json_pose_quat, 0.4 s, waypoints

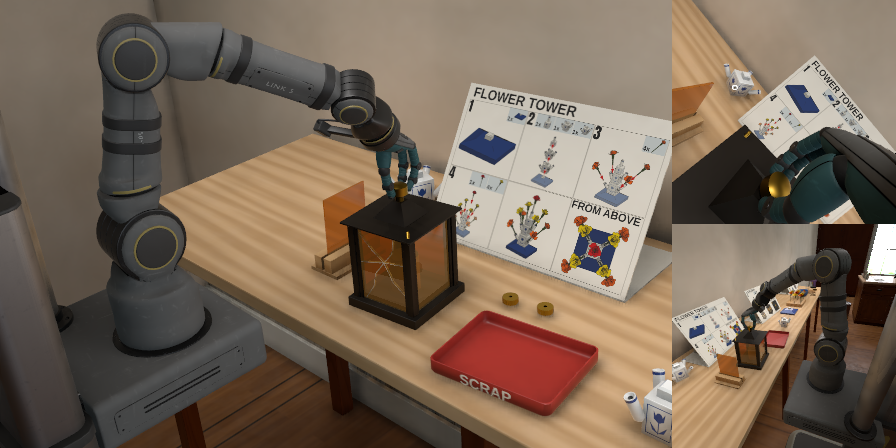R 463 -111 211, 0 0 -100, 99 13 0, 22, tips 13 19 104, 20 53 106, 5 54 105. Base. Camera -400 -1030 793, 55 70 -45, 75 -66 -10
{"arm": {"position": [0.463, -0.111, 0.211], "rotation": [0.002, -0.659, -0.752, -0.001], "gripper": 0.022, "thumb": [0.013, 0.019, 0.104], "index": [0.020, 0.053, 0.106], "middle": [0.005, 0.054, 0.105]}, "base": [0.000, 0.000, 0.000]}

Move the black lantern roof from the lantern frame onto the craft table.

{"arm": {"position": [0.463, -0.112, 0.222], "gripper": 0.006, "thumb": [0.015, 0.041, 0.099], "index": [0.018, 0.042, 0.102], "middle": [0.005, 0.046, 0.102]}}
